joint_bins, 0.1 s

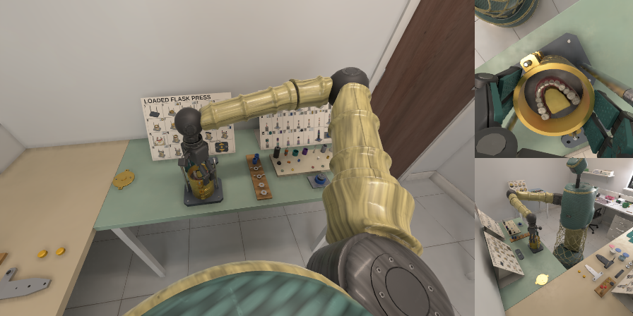R joints 103 54 74 125 93 81 -38, 598 -188 902, 0 1 -100, 95 31 0, 90. Torso joints 595. Base. Head -33 44. Camera 119 -46 1448, 60 -40 -70, -55 -83 0

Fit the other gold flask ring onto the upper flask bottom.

128 128 128 127 128 128 127 236 128 128 128 128 128 128
